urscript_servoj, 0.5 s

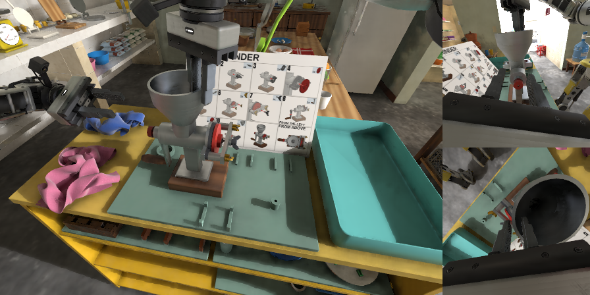R joints 116 -12 -103 51 -56 90 -88, 460 115 287, -2 7 -100, 52 85 5, 20. L joints 83 58 -106 48 8 102 51, 484 329 227, -2 -100 0, -94 2 -33, 40. Torso joints 431. Base. Camera 122 15 471, 73 13 -67, 18 -98 0
servoj([2.0327, -0.2100, -1.7914, 0.8821, -0.9710, 1.5746, -1.5379]) # right
rq_move(209) # right
servoj([1.4439, 1.0077, -1.8514, 0.8344, 0.1473, 1.7771, 0.8986]) # left
rq_move(162) # left
set_torso([0.431])
set_base([0.000, 0.000, 0.0000])

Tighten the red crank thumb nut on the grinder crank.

servoj([2.0651, -0.2227, -1.7679, 0.8303, -0.9572, 1.6283, -1.5571]) # right
servoj([1.4443, 1.0085, -1.8514, 0.8360, 0.1470, 1.7764, 0.8987]) # left
set_base([0.000, 0.000, 0.0002])
